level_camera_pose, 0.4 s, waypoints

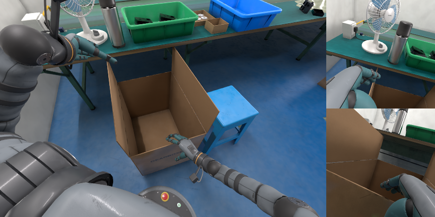R 49 676 239, -57 78 23, -37 -50 78, 96, tips 15 -12 123, 21 103 125, 4 107 125, -12 107 122, -28 104 102. L -194 241 398, 52 68 52, 71 -1 -70, 96, tips 15 12 123, 21 -106 124, 4 -106 125, -13 -107 122, -28 -104 102. Camera 1162, 0 81 59, 100 0 0
R512669310443578523463450578096t500500500i500500500m500500500r500500500l500500500 L451560350552568552571499430096t500500500i500500500m500500500r500500500l500500500

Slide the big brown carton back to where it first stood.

R515675306443579524463450578096i500503499
